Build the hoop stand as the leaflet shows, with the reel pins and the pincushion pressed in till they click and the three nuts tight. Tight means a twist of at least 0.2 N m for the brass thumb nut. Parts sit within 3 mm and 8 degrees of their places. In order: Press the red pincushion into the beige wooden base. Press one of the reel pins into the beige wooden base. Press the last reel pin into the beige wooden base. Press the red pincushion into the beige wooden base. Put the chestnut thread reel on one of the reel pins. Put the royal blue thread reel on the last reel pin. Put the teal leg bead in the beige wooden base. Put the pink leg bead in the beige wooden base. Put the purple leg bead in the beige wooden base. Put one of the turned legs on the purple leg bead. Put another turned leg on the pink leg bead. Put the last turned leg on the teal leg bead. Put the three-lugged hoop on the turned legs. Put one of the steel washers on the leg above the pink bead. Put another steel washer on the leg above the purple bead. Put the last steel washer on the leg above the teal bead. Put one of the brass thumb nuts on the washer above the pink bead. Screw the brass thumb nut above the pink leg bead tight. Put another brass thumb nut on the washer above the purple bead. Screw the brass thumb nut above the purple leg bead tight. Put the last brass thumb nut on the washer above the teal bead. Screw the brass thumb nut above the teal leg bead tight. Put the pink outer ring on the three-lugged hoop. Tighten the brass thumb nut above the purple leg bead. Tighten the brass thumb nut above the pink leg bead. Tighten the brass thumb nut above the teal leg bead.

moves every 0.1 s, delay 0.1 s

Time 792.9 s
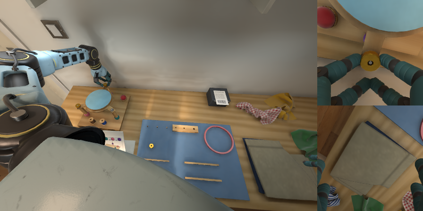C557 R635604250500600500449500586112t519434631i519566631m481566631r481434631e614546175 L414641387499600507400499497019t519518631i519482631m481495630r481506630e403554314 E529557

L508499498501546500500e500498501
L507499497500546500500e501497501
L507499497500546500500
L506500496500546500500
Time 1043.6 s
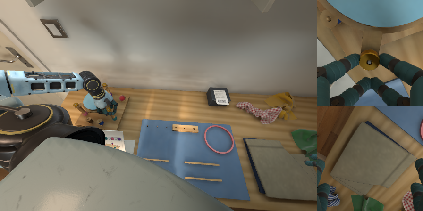C557 R635604250500600500449500586112t519434631i519566631m481566631r481434631e614543176 L435640333508600495556500583021t519517630i519481631m481495631r481506631e386543289 E529557

L500499499500503500500
L500499499500506500500
Lt499492498i501514495
Li501514495
Li501514495
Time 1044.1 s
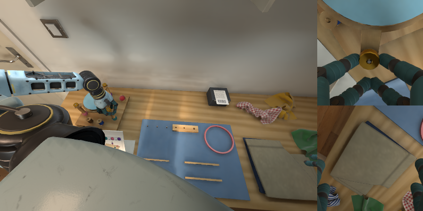C557 R635604250500600500449500586112t519434631i519566631m481566631r481434631e614543176 L435640333508600494560500580021t519517630i519480631m481495631r481506631e386543289 E529557

Li502514495
Li502514495
L498500500501501500500i502514495
L498500500501503500500i502514495
L498499500500505500500i502514495
L498499500i502515495
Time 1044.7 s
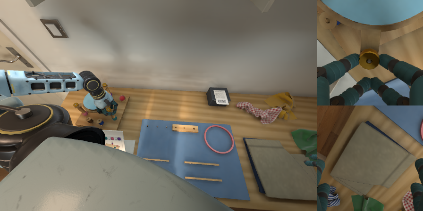C557 R635604250500600500449500586112t519434631i519566631m481566631r481434631e614543176 L435640333508600495561499579020t518517630i519480631m481495631r481506631e386543289 E529557

Li502515495
Li502515495
Li502515495
Lt500493498i502515494
Lt500495498i501511496m500512494r500488494
Lt500498499i500504499m500504498r500496498
Lt500501500i500499500m500499500r500501500
Lt500503500i500497500m500497500r500503500
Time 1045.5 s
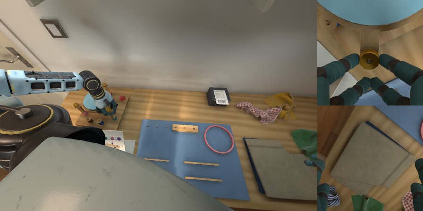C557 R635604250500600500449500586112t519434631i519566631m481566631r481434631e614543176 L435640333508600494564500577022t518518630i519480631m481495631r481507631e386543289 E529557

Lt500505500i500495500m500495500r500505500
Lt500510501i500490500m500482500r500516500
Lt500506501i500494500
Lt500501500i500499500
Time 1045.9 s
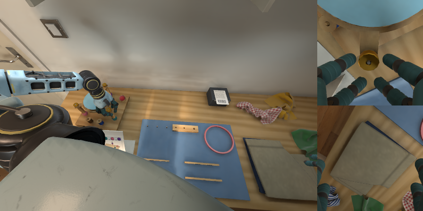C557 R635604250500600500449500586112t519434631i519566631m481566631r481434631e614543176 L435640333508600494564500577037t518525631i519473631m481484632r481517632e386543289 E529557

Li500504500
Lm500498499
hold
hold
L500500499501497500500m500499500r500501499
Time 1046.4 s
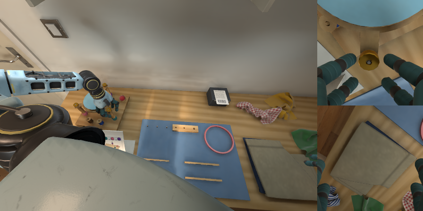C557 R635604250500600500449500586112t519434631i519566631m481566631r481434631e614543176 L435640333508600494564500577034t518525631i519475631m481476631r481524632e386543289 E529557

L500500499501493500500
L500500499500488500500r500501500
L500500500500485500500
L500500500500486500500
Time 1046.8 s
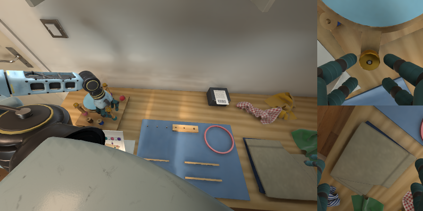C557 R635604250500600500449500586112t519434631i519566631m481566631r481434631e614543176 L435640333508600495558499582033t518525631i519475631m481475631r481525631e386543289 E529557

L500500501500488500500
hold
hold
L500499499
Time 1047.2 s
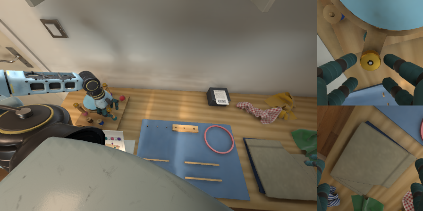C557 R635604250500600500449500586112t519434631i519566631m481566631r481434631e614543176 L435640334509600496545499589033t518525631i519475631m481475631r481525631e386543289 E529557

hold
hold
Lt500496500i500505500m500505500r500495500
hold
Lt500496500i500505500m500505500r500494500
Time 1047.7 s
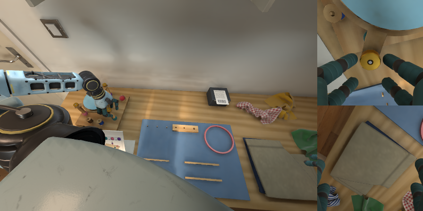C557 R635604250500600500449500586112t519434631i519566631m481566631r481434631e614543176 L435640334509600496544499590029t518523631i519477631m481477631r481523631e386543289 E529557

Lt500496500i500505500m500505500r500494500
Lt500496500i500505500m500505500r500495500
Lt500501500i500499500m500505500r500494500
Lt500501500i500499500m500505500r500494500
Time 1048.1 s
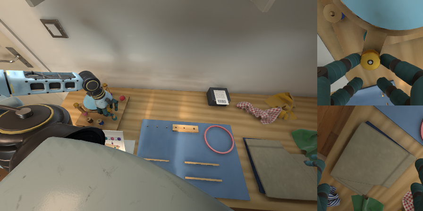C557 R635604250500600500449500586112t519434631i519566631m481566631r481434631e614543176 L435640334509600496544499590022t518519631i519481632m481483631r481517631e386543289 E529557

Lm500505500r500494500
Lm500505500r500494500
Lm500505500r500494500
Lm500505500r500494500
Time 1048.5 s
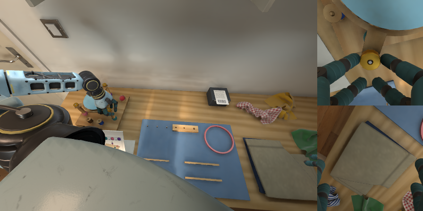C557 R635604250500600500449500586112t519434631i519566631m481566631r481434631e614543176 L435640334509600496544499590025t518520631i519480631m481489631r481510631e386543289 E529557

Lm500505500r500495500
Lm500505500
Lt500497499i500506498m500504498r500495497
Lt500493498i500512496m500509495r500490495
Lt500489496i500517494m500514492r500485491
Lt500490497
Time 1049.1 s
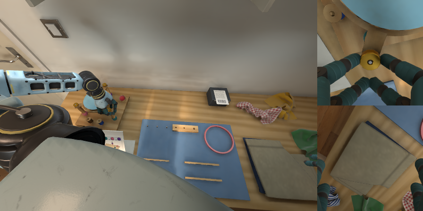C557 R635604250500600500449500586112t519434631i519566631m481566631r481434631e614543176 L435640334509600496544499590021t518519631i519482631m481493631r481505631e386543289 E529557

hold
Lr500486493
hold
Lt500489496i500519493m500517491r500483491
Lt500482492i500529486m500526484r500473483
Lt500478490i500533482m500530479r500469478
hold
Li500533481
Lm500530479
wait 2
L499500498500505500500
L499500498500509500500
L499500498500508500500
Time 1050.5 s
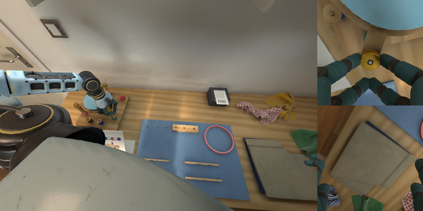C557 R635604250500600500449500586112t519434631i519566631m481566631r481434631e614543176 L435640334509600496546500589019t519518630i519483631m481494630r481504630e386543289 E529557

hold
hold
hold
L499499499500504500500
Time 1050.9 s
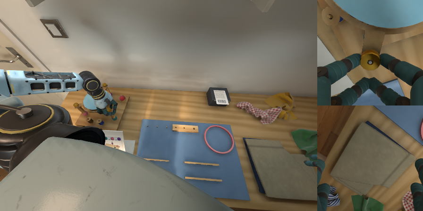C557 R635604250500600500449500586112t519434631i519566631m481566631r481434631e614543176 L435640333508600495551500586019t519518630i519483631m481494630r481504630e386543289 E529557

L499499499500506500500
hold
L499499499501503500500
hold
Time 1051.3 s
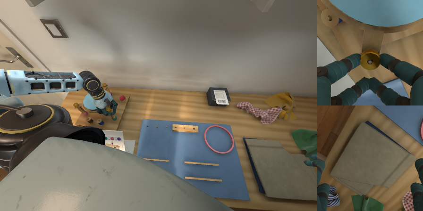C557 R635604250500600500449500586112t519434631i519566631m481566631r481434631e614543176 L435640333508600495555500583019t519518630i519483631m481494630r481504630e386543289 E529557

hold
hold
L498500500500502500500
L498500500500504500500
hold
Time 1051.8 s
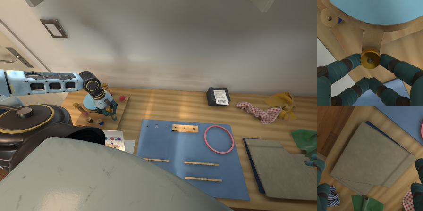C557 R635604250500600500449500586112t519434631i519566631m481566631r481434631e614543176 L435640333508600495556499583018t518517630i519483631m481494630r481504630e385543289 E529557

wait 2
Lt500484494i501526488m500524486r500476485
Lt500495498i500509497m500509496r500491496
Lt500501500i500499500m500499500r500501500
Lt500503500i500497500m500497500r500503500
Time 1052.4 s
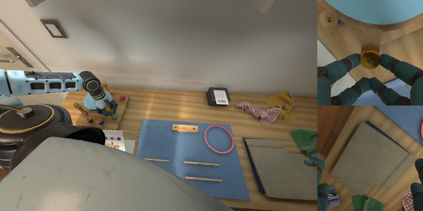C557 R635604250500600500449500586112t519434631i519566631m481566631r481434631e614543176 L435640333508600495559499581020t518518630i519482631m481493631r481504631e386543290 E529557

Lt500505500i500496500m500495500r500505500
Lt500510501i500491500m500485500r500518500
Lm500485500
Lt500502501i500498500r500513500
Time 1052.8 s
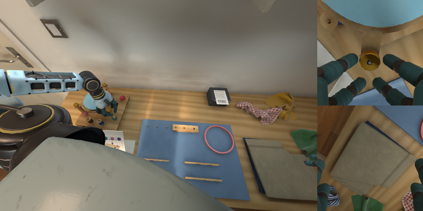C557 R635604250500600500449500586112t519434631i519566631m481566631r481434631e614543176 L435640333508600495559499581035t518526631i519475631m481484631r481515631e386543289 E529557

Lt500498500m500494500
Lt500497500r500503500
hold
hold
L500500500500497500500
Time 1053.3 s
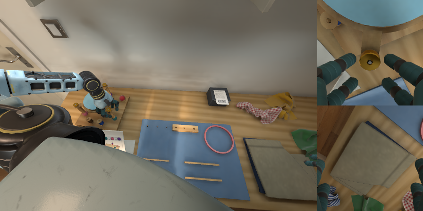C557 R635604250500600500449500586112t519434631i519566631m481566631r481434631e614543176 L435640333508600495559499581035t518525631i519474631m481475631r481524631e386543289 E529557

L500500500500494500500
L500499500500490500500
L500499500500487500500
L500499501500485500500
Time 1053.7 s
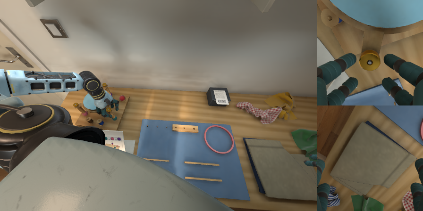C557 R635604250500600500449500586112t519434631i519566631m481566631r481434631e614543176 L435640333508600496552500586034t518525631i519474631m481475631r481525631e386543289 E529557

L500499501500484500500
L500499501500486500500
L500500500500489500500
L500500500
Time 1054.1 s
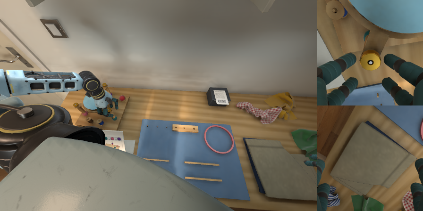C557 R635604250500600500449500586112t519434631i519566631m481566631r481434631e614543176 L435640334509600497535500594034t518525631i519474631m481475631r481525631e386543289 E529557

hold
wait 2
L500500500
hold
hold
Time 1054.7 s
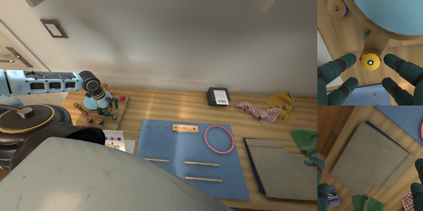C557 R635604250500600500449500586112t519434631i519566631m481566631r481434631e614543176 L435640334509600497532500595034t518525631i519474631m481475631r481525631e386543289 E529557

hold
Lt500495500i500505500m500504500r500495500
hold
Lt500495500i500505500m500505500r500495500
Lt500495500i500505500m500504500r500495500
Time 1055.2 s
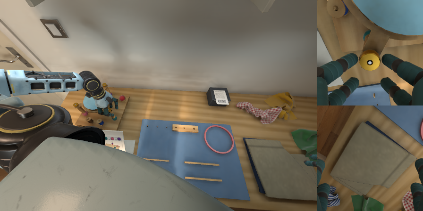C557 R635604250500600500449500586112t519434631i519566631m481566631r481434631e614543176 L435640334509600497532500595028t518521631i519478631m481478631r481522631e386543289 E529557

L500500499t500495500i500505500m500504500r500495500
Lt501500500i500501500m500504500r500495500
Lt500501500m500504500r500495500
Lm500504500r500495500
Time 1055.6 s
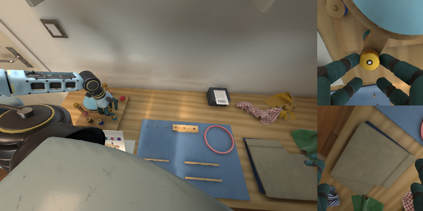C557 R635604250500600500449500586112t519434631i519566631m481566631r481434631e614543176 L435640334509600497532500595022t519518631i519480632m481482631r481516631e386543289 E529557

L499500499m500504500r500495500
Lm500504500r500495500
Lm500504500r500495500
Lm500504500r500495500
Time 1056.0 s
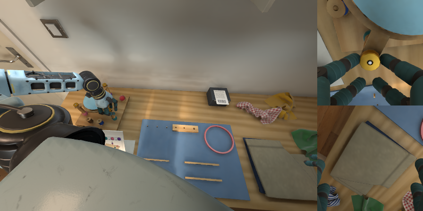C557 R635604250500600500449500586112t519434631i519566631m481566631r481434631e614543176 L435641334509600497532500595023t518520631i519480631m481487631r481510631e386543289 E529557

Lm500504500r500495500
Lm500504500
Lm500504500
Lm500505500
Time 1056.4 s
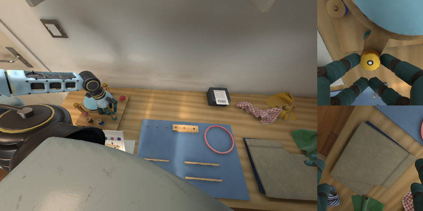C557 R635604250500600500449500586112t519434631i519566631m481566631r481434631e614543176 L435641334509600497532500595023t518520631i519480631m481491631r481505631e386543289 E529557

Lt500496499i500506498m500505498r500494497
Lt500492497i500512496m500509495r500488494
Lt500489496i500516494m500514492r500484491
Lm500513493r500485492
Lt500485494i500523490m500521488r500478487
Lt500478490i500533482m500530480r500469478
L499499498500508500500m500530479
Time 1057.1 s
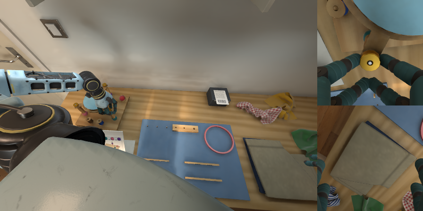C557 R635604250500600500449500586112t519434631i519566631m481566631r481434631e614543176 L435641334509600497532500595019t518517630i519482631m481493630r481504631e386543289 E529557

L499499496500524500500m500530479r500470478
L498499495500531500500t500481491i500530483
L498499496500526500500
L498499497501516500500t499490496i500516493m500516491r500484491
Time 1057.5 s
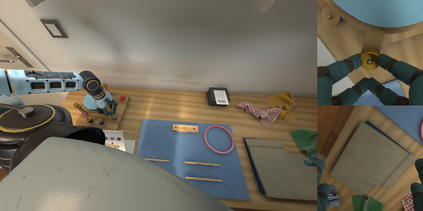C557 R635604250500600500449500586112t519434631i519566631m481566631r481434631e614543176 L435640333508600495555500583012t519514629i519486630m481495630r481501630e386543290 E529557

L498499498501508500500t499500500i500501500m500500499r500501500
Lt500502500i500498500m500498500r500502500
L497500501500501500500t500504500i500496500m500496500r500504500
Lt500511500i500489500m500485500r500515500
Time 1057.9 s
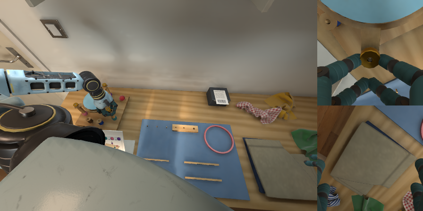C557 R635604250500600500449500586112t519434631i519566631m481566631r481434631e614543176 L435640333507600495563499577016t519516630i519483630m481492630r481504630e386542290 E529557

Lt500513501i500487500m500484501r500520501
Li500492500
Lt500501501i500499500r500510500
L500499499500496500500t500496501i500503501r500504500e499503498
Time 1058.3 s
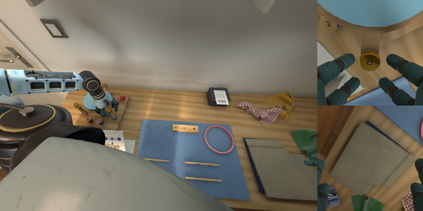C557 R635604250500600500449500586112t519434631i519566631m481566631r481434631e614543176 L435640333507600494564500577040t518529631i519473630m481477631r481522631e386543290 E529557

L501500500500489500500
L501501501500480500500t500498500r500501500
L502501502500470500500
L502500503500464500500
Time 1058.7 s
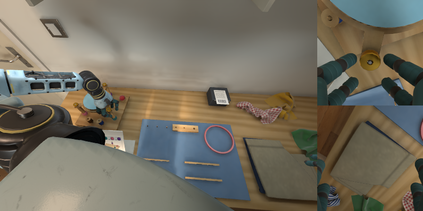C557 R635603250500600500449500586112t519434631i519566631m481566631r481434631e614543176 L435640333508600496550500587033t518524631i519475631m481476631r481524631e386543289 E529557

L501499504500462500500
L500499504500461500500
L499499504500461500500
L499499505501461500500
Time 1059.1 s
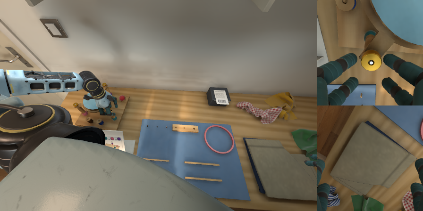C557 R635603250500600500449500586112t519434631i519566631m481566631r481434631e614543176 L435640335509600500504500600033t518524631i519476631m481476631r481525631e386543289 E529557

L499500505501461500500e499504499
L499500505500461500500
L498500504500461500500
L496501502500464500500
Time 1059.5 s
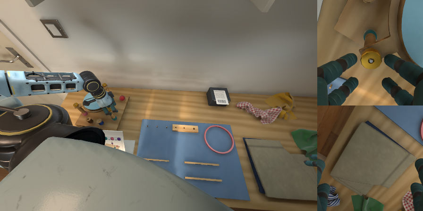C557 R635604250500600500449500586112t519434631i519566631m481566631r481434631e614543176 L435640338508600505457499590034t518526631i519476631m481476631r481525631e385544289 E529557

L495501500500470500500
L496502500500479499500
hold
hold
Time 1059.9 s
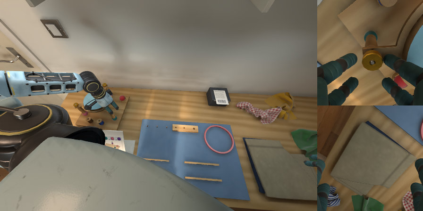C557 R635604250500600500449500586112t519434631i519566631m481566631r481434631e614543176 L434640339506600507429499570033t518525631i519476631m481476631r481525631e386544289 E529557

L500501500
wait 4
L499501500
hold
Lt500496500i500506500m500506500r500495500
L499501499
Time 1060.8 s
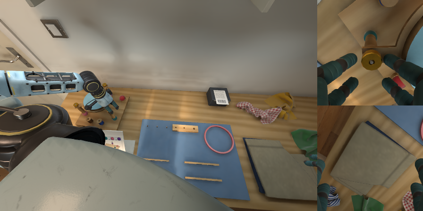C557 R635604250500600500449500586112t519434631i519566631m481566631r481434631e614543176 L433640339506600507428499569033t518525631i519476631m481476631r481525631e386544289 E529557

Lt500496500i500506500m500506500r500495500
Lt500496501i500506500m500506500r500495500
Lt500496501i500506500m500506500r500495500
Lt500495500i500506499m500506500r500495500
